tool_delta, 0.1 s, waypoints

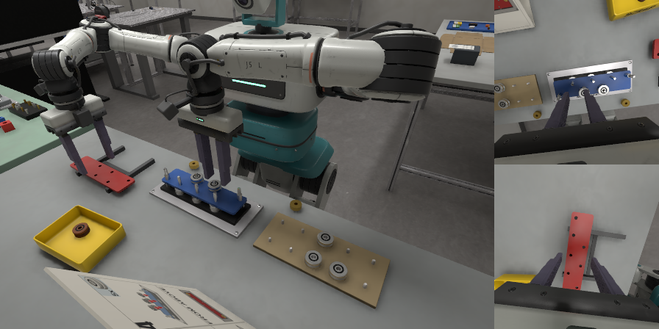R -429 435 626, 0 100 0, 55 0 83, 72. L -86 396 497, 0 100 1, -83 -1 55, 36. Base. Camera 492, -3 60 80, 100 5 0

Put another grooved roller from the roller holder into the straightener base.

R500500500500500500500 L504471500501500500500 B499500500
